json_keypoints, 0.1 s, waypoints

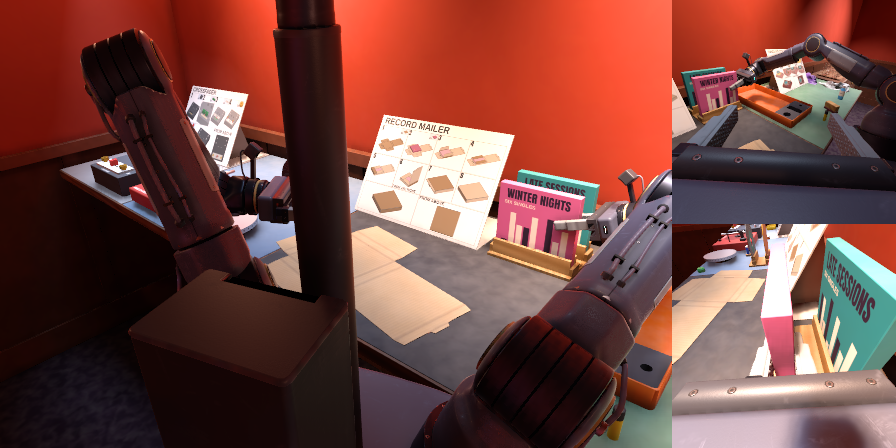R 705 -194 123, 29 89 -34, 95 -31 0, 20. L 336 186 275, 29 -95 -7, -96 -29 1, 110. Base. Camera -380 -201 623, 80 42 -43, 44 -90 -6
{"right": {"points": [669.4, -300.9, 164.0, 685.8, -187.5, 123.1, 723.7, -200.0, 123.1]}, "left": {"points": [300.5, 300.5, 283.6, 273.6, 166.9, 276.0, 397.8, 205.3, 274.5]}, "base": [0.0, 0.0, 0.000]}

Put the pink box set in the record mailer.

{"right": {"points": [669.8, -301.3, 193.4, 695.2, -190.7, 153.1, 714.3, -196.8, 153.1]}, "left": {"points": [300.1, 300.5, 283.7, 273.2, 166.9, 276.0, 397.4, 205.2, 274.7]}, "base": [0.1, -0.6, 0.000]}
